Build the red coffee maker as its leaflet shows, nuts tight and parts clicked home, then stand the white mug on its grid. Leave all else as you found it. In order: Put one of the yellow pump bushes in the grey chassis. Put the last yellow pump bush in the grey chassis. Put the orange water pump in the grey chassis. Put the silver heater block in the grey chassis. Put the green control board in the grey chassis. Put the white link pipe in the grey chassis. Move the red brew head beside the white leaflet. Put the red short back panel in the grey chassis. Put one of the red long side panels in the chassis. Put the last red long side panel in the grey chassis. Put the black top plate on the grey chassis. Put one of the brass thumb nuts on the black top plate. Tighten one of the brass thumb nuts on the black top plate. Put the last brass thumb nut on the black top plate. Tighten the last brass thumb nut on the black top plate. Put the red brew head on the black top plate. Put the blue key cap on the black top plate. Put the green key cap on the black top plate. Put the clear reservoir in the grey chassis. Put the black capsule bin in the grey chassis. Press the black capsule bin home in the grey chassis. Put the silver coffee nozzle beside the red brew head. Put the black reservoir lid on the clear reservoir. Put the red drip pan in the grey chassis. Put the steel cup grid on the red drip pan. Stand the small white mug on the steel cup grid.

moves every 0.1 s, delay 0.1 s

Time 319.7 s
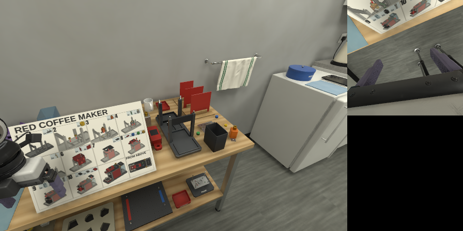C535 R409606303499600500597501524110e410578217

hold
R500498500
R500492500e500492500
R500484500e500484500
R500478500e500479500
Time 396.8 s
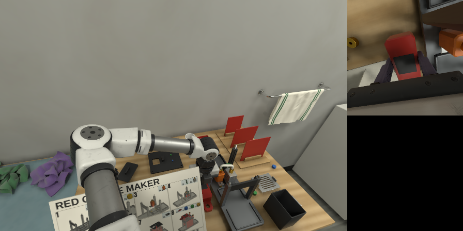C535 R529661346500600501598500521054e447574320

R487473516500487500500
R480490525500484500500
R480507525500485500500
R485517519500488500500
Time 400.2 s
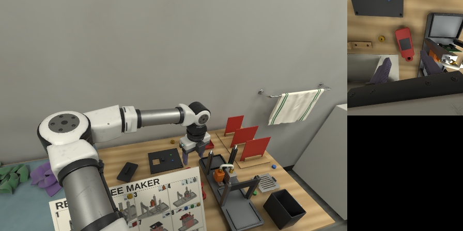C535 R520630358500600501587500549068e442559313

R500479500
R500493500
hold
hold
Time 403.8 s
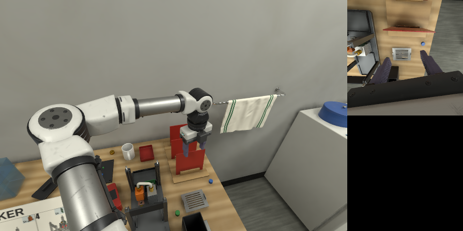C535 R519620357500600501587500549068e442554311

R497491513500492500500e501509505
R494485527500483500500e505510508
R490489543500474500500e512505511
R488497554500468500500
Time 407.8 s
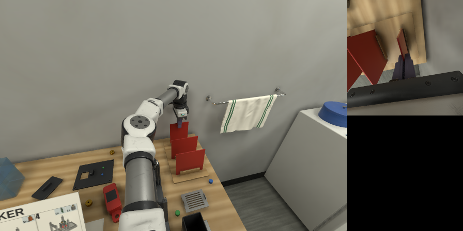C535 R507634417500600501476499597002e475574332

hold
hold
hold
R499484499
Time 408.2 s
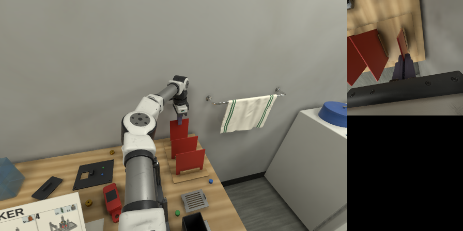C535 R507630417500600501476499597002e475572332

R498467497
R494455490
R489454480
R482459469
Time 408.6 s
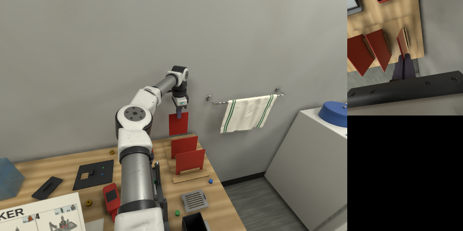C535 R505616414500600501476499597002e473566330

R478467461500500500500
R475475456
R474480453
R474484451e455490466
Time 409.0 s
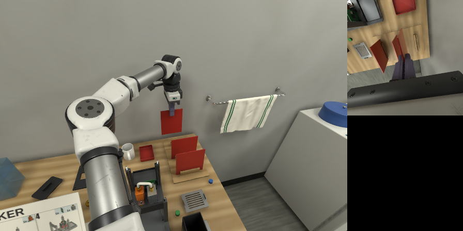C535 R494601395499600502476498597002e449552315

R473484451499499500500e458494464
R472485451
R473484451499500500500
R474485451e467498460
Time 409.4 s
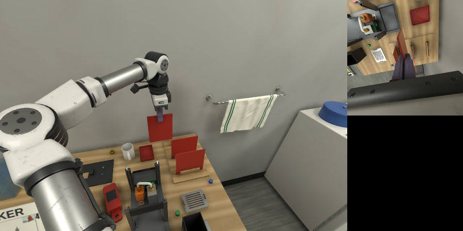C535 R484595376499600502475497597002e436549302

R474487452e468508462
R474492455e472508462
R477498459e477505462
R483507468e482506469
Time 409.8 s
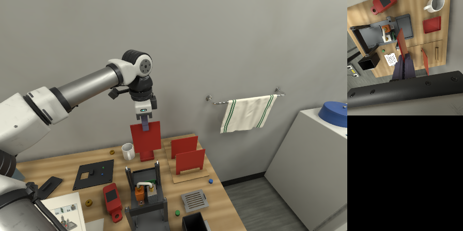C535 R473591356499600502476498597002e423550285

R488514478e487509479
R493518489
R497517496500500500500
R499510499
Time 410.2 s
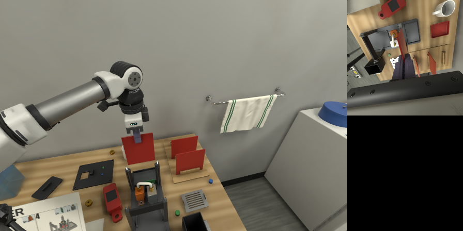C535 R468598348499600502476498597002e416554275

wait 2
R500500500
hold
R501501499
R502502498
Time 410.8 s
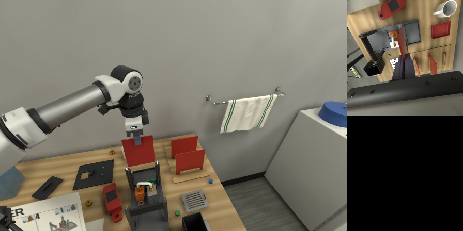C535 R468599348499600502476498597002e416554274

R502504498
R501505499
hold
hold
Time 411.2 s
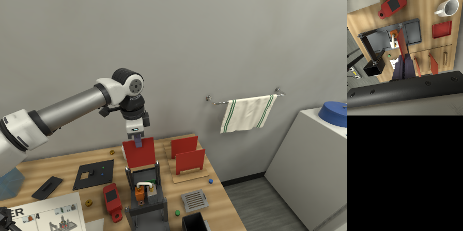C535 R469600347499600502476498597002e416555274

hold
R499501500
R499503500
R500505500
R500506500
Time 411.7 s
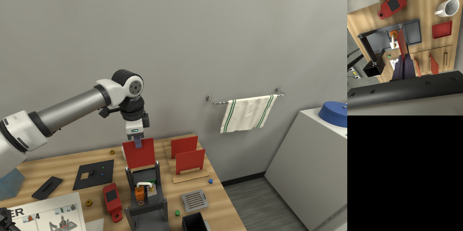C535 R468601347499600502476498597002e415555274

R500504500
hold
R500500500
hold
R500502500
R500510500
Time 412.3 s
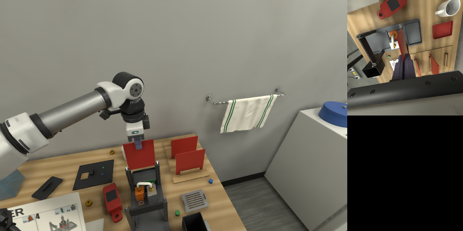C535 R468603347499600502476498597002e415556274

R500518500
R500522500
R500522500
R500522500
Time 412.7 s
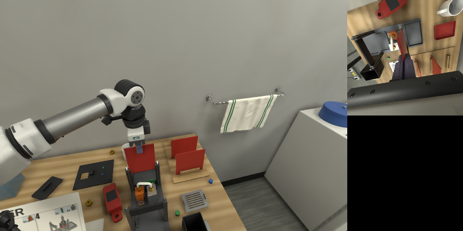C535 R468609347499600502476498597002e414559275

R500522500
R500522500
R500522500
R500522500
